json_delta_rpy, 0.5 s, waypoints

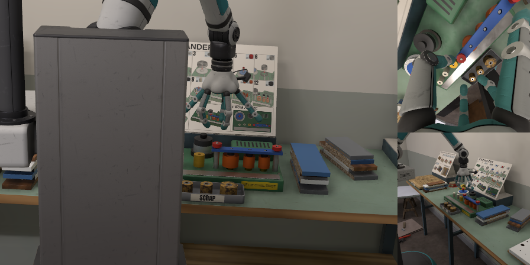R 471 -291 147, 0 0 -100, -92 39 0, 63, tips 0 -40 146, 110 -36 132, 23 31 146, -23 32 146, -110 -36 132. Base. Camera -1178 -19 646, 94 -12 -31, -11 -99 5

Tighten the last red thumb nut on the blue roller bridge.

{"arm": {"position": {"x": -60.1, "y": 8.1, "z": 45.6}, "rotation": {"roll": 0.1, "pitch": 0.2, "yaw": 0.0}, "grip": 0.47, "thumb": {"thumb_x": 0.0, "thumb_y": -5.7, "thumb_z": 0.0}, "index": {"index_x": 4.0, "index_y": -1.0, "index_z": -4.1}, "middle": {"middle_x": 3.2, "middle_y": 4.9, "middle_z": -0.1}, "ring": {"ring_x": -3.4, "ring_y": 4.7, "ring_z": -0.1}, "little": {"little_x": -3.9, "little_y": -1.6, "little_z": -3.9}}}
